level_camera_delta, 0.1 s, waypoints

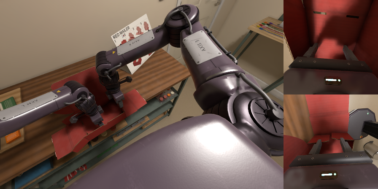R -139 571 341, -1 100 1, 58 1 -81, 63. L -251 642 255, 0 100 0, -59 0 81, 86. Base. Head -34 56. Camera 1518, 0 83 56, 100 0 0

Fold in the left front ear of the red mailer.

R501512501498500499503 L480451481500500500460 B500499500
